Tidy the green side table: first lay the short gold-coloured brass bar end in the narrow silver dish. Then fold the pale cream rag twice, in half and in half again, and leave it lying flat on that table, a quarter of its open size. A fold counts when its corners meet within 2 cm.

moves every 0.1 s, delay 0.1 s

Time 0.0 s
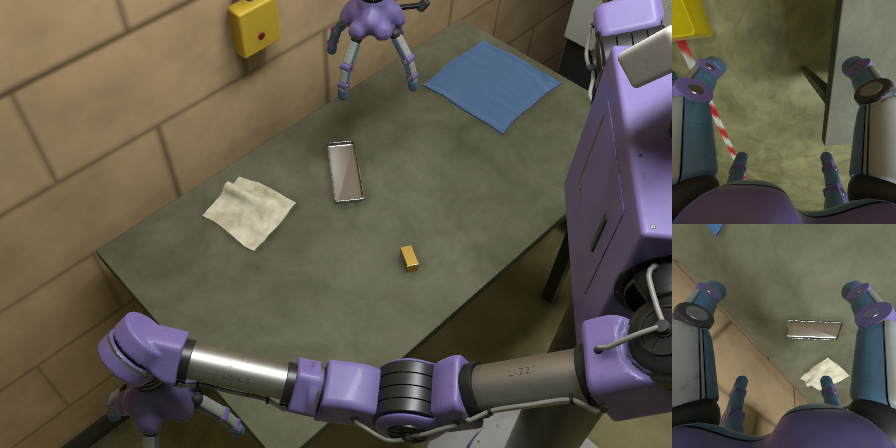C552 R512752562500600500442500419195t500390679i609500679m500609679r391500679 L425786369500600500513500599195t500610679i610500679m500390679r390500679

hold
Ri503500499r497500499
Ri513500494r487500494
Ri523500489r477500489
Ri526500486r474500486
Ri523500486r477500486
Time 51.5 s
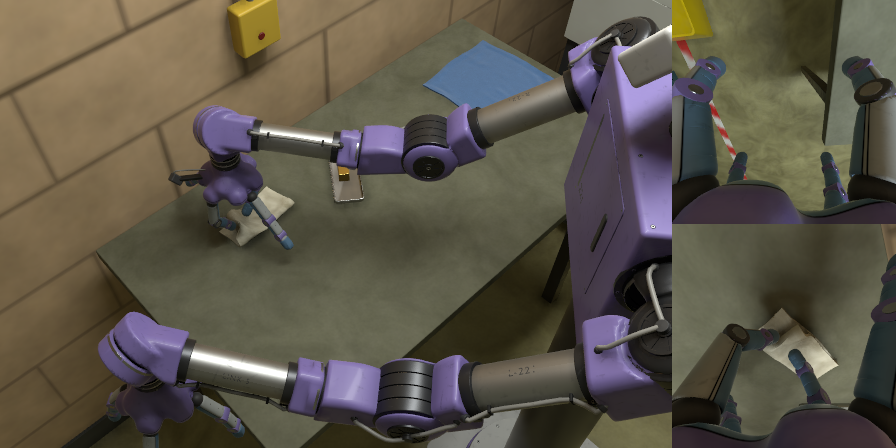C552 R438797491500600501560500580026t500477679i646500658m500523679r356500660 L425787369500600500513500599195t500610679i610500679m500390679r390500679

R500495500
R500495500
R500495500
R500496500
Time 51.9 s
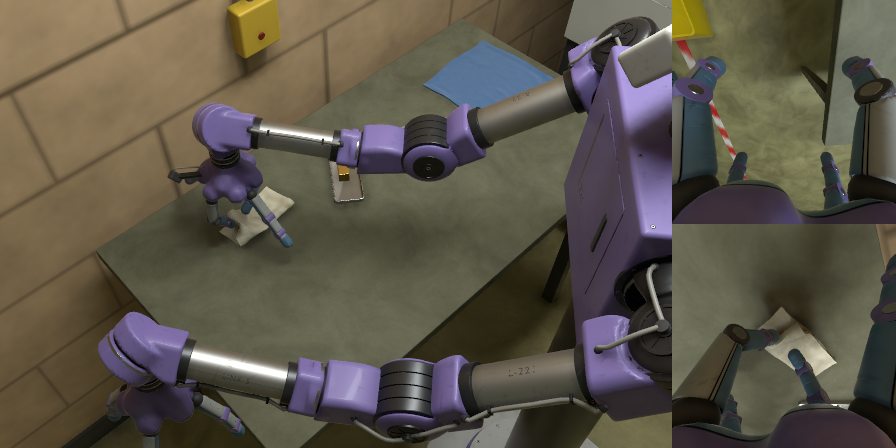C552 R438796491500600501560500580026t500477679i646500658m500523679r356500659 L425787369500600500513500599195t500610679i610500679m500390679r390500679

R500497500
hold
hold
hold
R499504507
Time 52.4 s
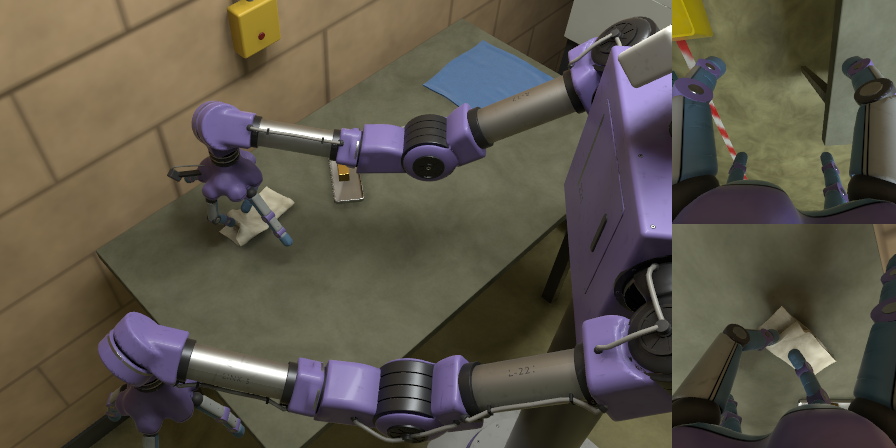C552 R438795491500600501560500580026t500477679i646500658m500523679r356500659 L425787369500600500513500599195t500610679i610500679m500390679r390500679

R497509513499500500500
R497514513
R498516508
R499514504
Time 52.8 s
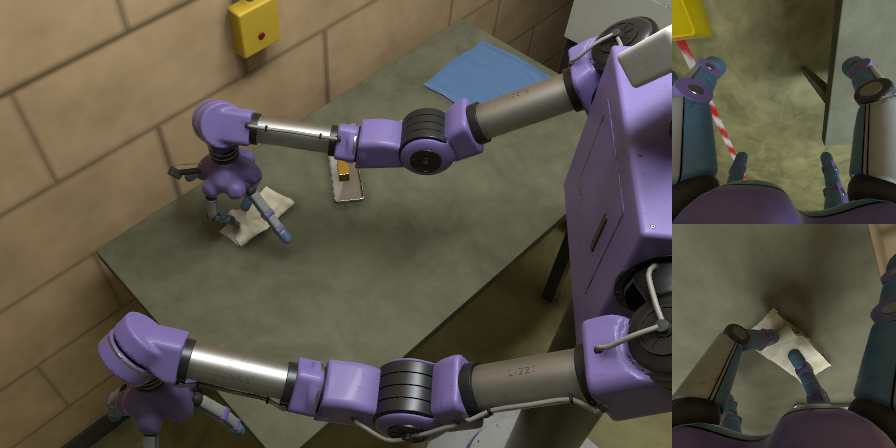C552 R437799495500600500560500580026t500477679i646500658m500523679r356500659 L425786369500600500513500599195t500610679i610500679m500390679r390500679

R499510502
R500506500
hold
hold
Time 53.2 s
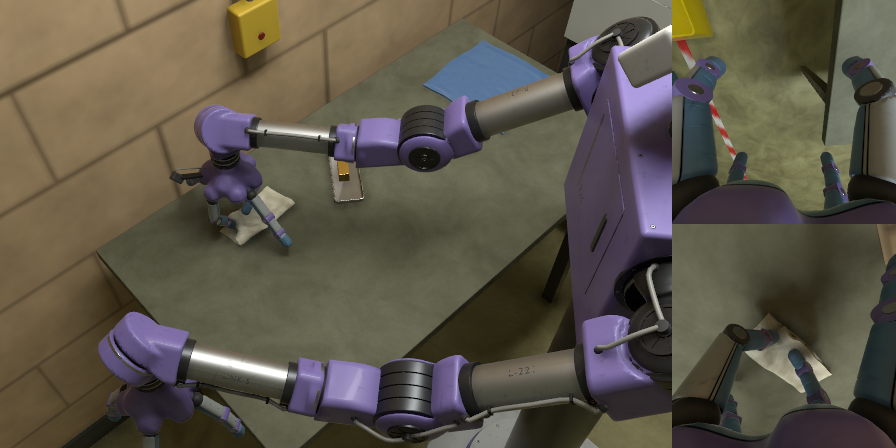C552 R437803496500600500560500580026t500477679i646500658m500523679r356500659 L425787369500600500513500599195t500610679i610500679m500390679r390500679

hold
Rt500505500m500495500r498500498
R500501500
Rt500505500m500495500
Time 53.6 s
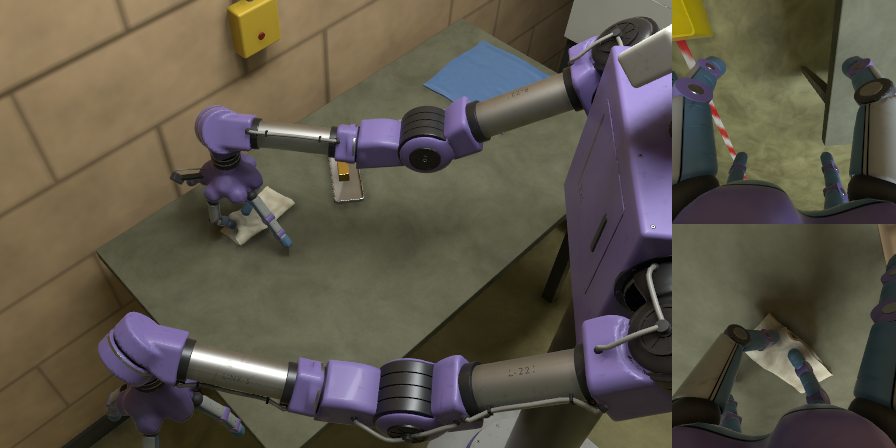C552 R437803496500600500560500580020t500481679i646500658m500520679r356500660 L425787369500600500513500599195t500610679i610500679m500390679r390500679

Rt500505500m500494500
Rt500505500m500494500
Rt500505500m500494500
Rt500505500m500493499
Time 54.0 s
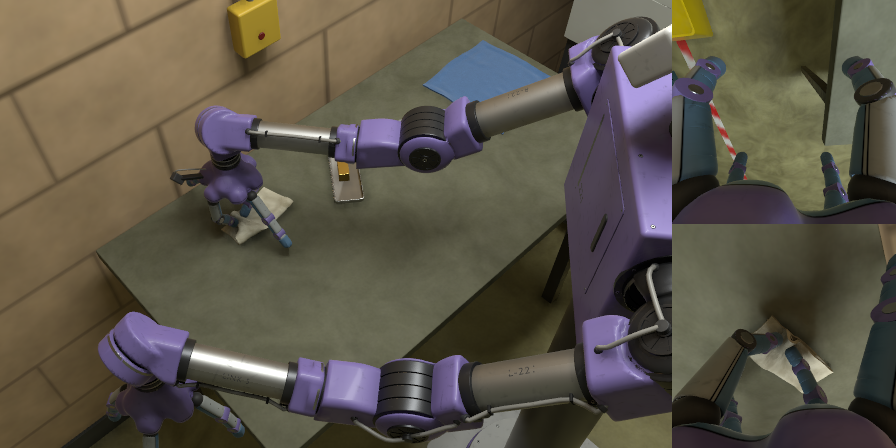C552 R437803496500600500560500580010t500485680i646500658m500515680r356500660 L425786369500600500513500599195t500610679i610500679m500390679r390500679

Rt500506500m500493499
Rt500507499m500492498
Rt500507496i499500501m501490495r498500498
Rt500516490i495500504m501477486r501500501
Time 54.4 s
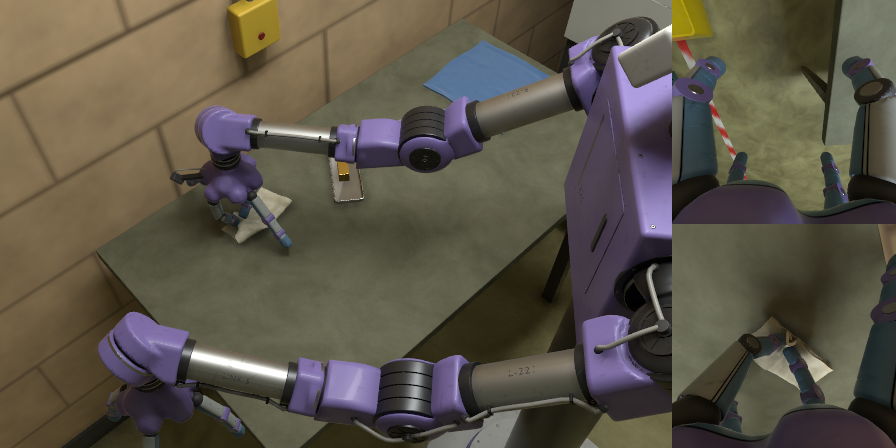C552 R437803496500600500560500580004t500488681i646500658m499512681r357500660 L425786369500600500513500599195t500610679i610500679m500390679r390500679

Rt500524485i493500506m501467477r505500504
R500501500t500525484i492500506m501465475r508500506
Ri492500506r509500507
Ri492500506r508500506
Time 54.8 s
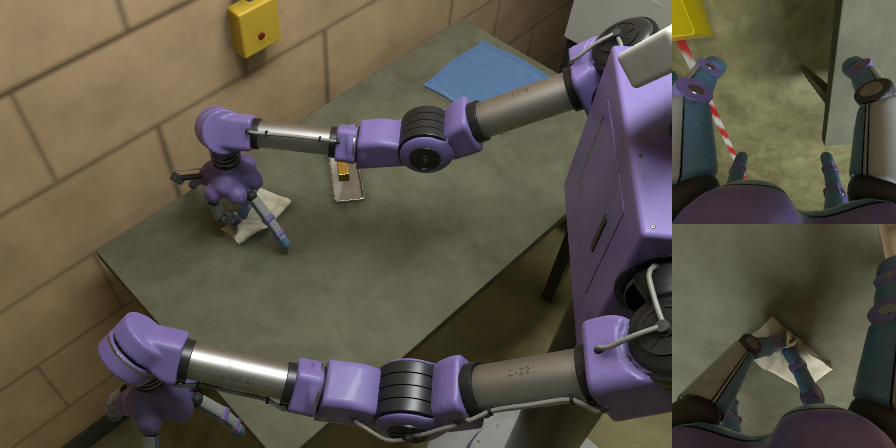C552 R437803496500600500560500580001t500489680i636500665m499510679r365500667 L425787369500600500513500599195t500610679i610500679m500390679r390500679

Ri492500505r508500505
Ri492500505r507500504
Ri492500505r506500503
Ri492500505r507500504
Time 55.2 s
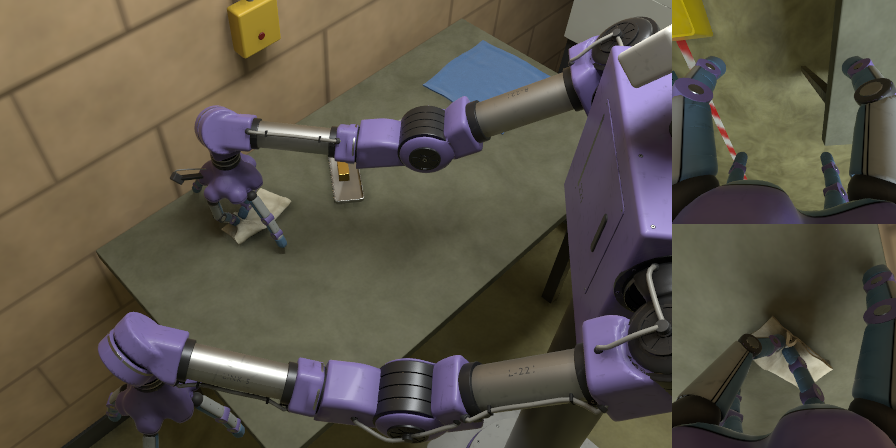C552 R437803496500600500560500580001t500489680i628500671m499510679r373500672 L425786369500600500513500599195t500610679i610500679m500390679r390500679

R501496500i491500505r508500504
R503489500i492500504r507500504
R505482500r505500502
R508479500i495500502r504500502
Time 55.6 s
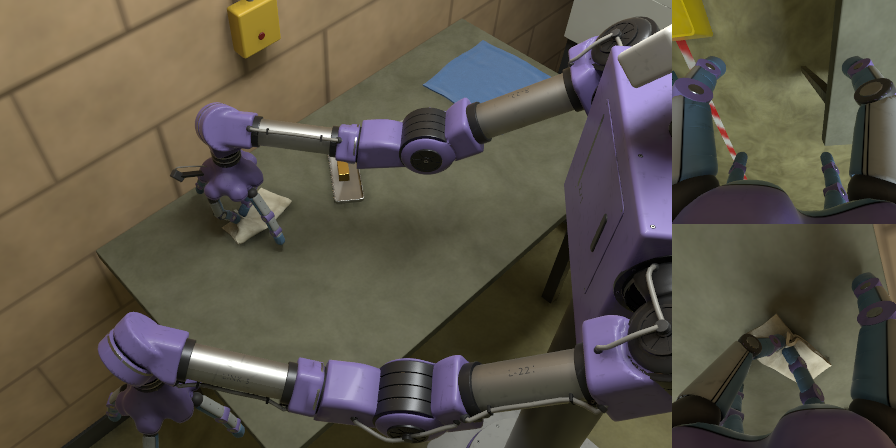C552 R439798496499600500560500580001t500489680i619500676m499510679r382500676 L425787369500600500513500599195t500610679i610500679m500390679r390500679

R509481499
R508487499r502500501
R505492499
R503495500
